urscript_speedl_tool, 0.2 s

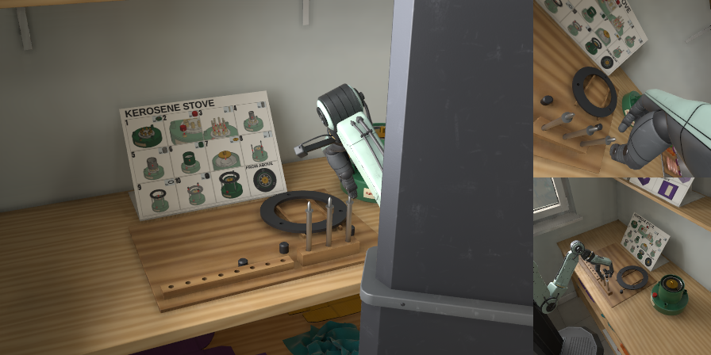R 171 543 1165, 34 94 5, -14 -1 99, 14, tips 20 33 148, 21 79 150, 8 52 90, -14 48 80. Base. Camera 721, -1 41 91, 100 2 0

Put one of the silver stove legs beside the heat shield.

speedl(in_tool([0.028, -0.003, 0.077, 0.00, 0.00, 0.00]), a=5)
rq_move(225)
set_thumb([0.000, 0.000, 0.000])
set_index([0.000, 0.000, 0.000])
set_middle([0.000, 0.000, 0.000])
set_ring([0.000, 0.000, 0.000])
set_base([0.000, 0.000, 0.00])
